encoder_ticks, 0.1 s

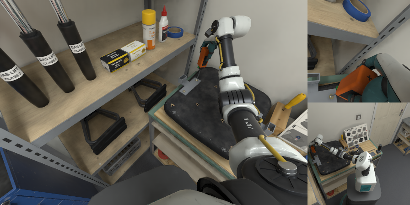R joints 51 38 70 32 -85 -3, 592 -526 273, 3 3 -100, 99 -17 3, 36, tips 15 19 124, 24 70 125, 7 71 126, -10 43 55, -22 42 51. Torso joints 381. Base. Head -20 50. Camera 73 -31 677, 59 -22 -78, -34 -94 0
2632,2476,2844,2415,1083,2012,36,15,19,124,24,70,125,7,71,126,-10,43,55,-22,42,51,381,0,0,2048,1821,2617

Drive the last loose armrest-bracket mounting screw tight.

2631,2476,2843,2415,1085,2013,21,19,54,113,22,51,120,6,54,119,-11,42,56,-22,42,51,381,0,0,2048,1822,2617
